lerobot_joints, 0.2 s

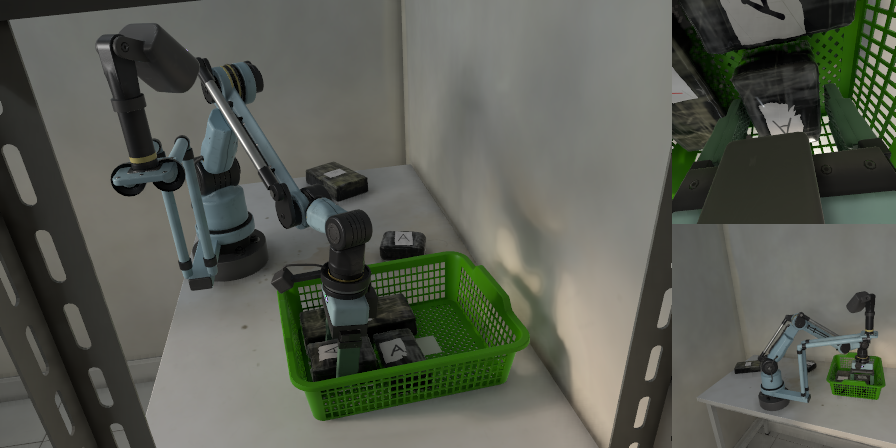R joints 61 39 127 -7 93 -65, 195 -402 41, -14 -1 -99, 8 -100 0, 79. Camera 171 -1023 581, 5 89 -45, 99 -10 -9
{"j1.pos": 60.6, "j2.pos": 39.4, "j3.pos": 126.9, "j4.pos": -7.2, "j5.pos": 93.4, "j6.pos": -65.2, "grip.pos": 85}

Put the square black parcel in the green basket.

{"j1.pos": 60.6, "j2.pos": 38.6, "j3.pos": 125.8, "j4.pos": -7.2, "j5.pos": 93.4, "j6.pos": -65.2, "grip.pos": 85}
